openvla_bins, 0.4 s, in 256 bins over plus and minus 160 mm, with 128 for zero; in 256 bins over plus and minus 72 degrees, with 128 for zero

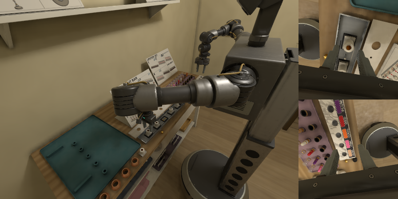R 467 -258 1219, 7 81 59, 79 32 -53, 45. L -8 181 856, 7 81 59, -76 -34 56, 42. Base. Camera 722, -7 -81 -59

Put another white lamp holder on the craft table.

128 128 128 128 128 128 104 128 140 136 128 128 128 88 128 128 128
